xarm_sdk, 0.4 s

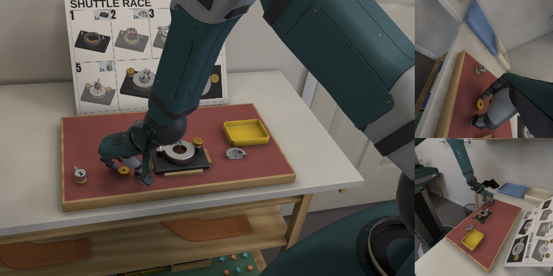R 604 132 43, 22 -27 -94, 78 62 0, 26, tips 15 17 125, 15 73 126, 6 43 74. Base. Camera -46 398 689, 63 -47 -62, -53 -84 9
arm.set_servo_cartesian([603.7, 132.0, 43.2, 179.8, 20.1, 128.5])
arm.set_gripper_position(234)
arm.move_thumb(14.9, 17.0, 124.7)
arm.move_index(15.0, 73.5, 125.9)
arm.move_middle(6.0, 43.3, 74.0)
base.move(0.0, 0.0, 0.0)

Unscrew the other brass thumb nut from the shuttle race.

arm.set_servo_cartesian([603.4, 131.2, 67.3, 179.9, 20.1, 128.5])
arm.set_gripper_position(209)
arm.move_thumb(15.3, 20.6, 124.8)
arm.move_index(15.1, 73.4, 125.9)
arm.move_middle(6.0, 43.5, 74.2)
base.move(0.1, 0.0, 0.0)
